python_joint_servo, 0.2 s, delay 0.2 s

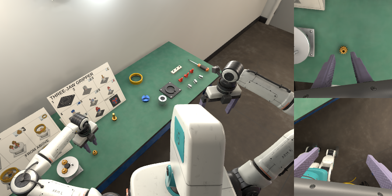R joints -19 137 49 103 137 -97 44, 365 -248 356, 0 0 -100, 0 -100 0, 128. L joints 102 71 -104 108 -87 87 -93, 416 365 90, -1 1 -100, 76 -65 -1, 41. Torso joints 404. Base. Camera -96 140 1103, 62 -10 -78, -16 -99 0
right.servo_j([-0.339, 2.384, 0.857, 1.794, 2.393, -1.684, 0.766])
right.gripper.move(0.128)
left.servo_j([1.773, 1.238, -1.811, 1.893, -1.522, 1.517, -1.631])
left.gripper.move(0.041)
torso.move(0.404)
base.move(0.000, 0.000, 0.000)

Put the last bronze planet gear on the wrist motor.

left.servo_j([1.688, 1.235, -1.837, 1.889, -1.582, 1.415, -1.628])
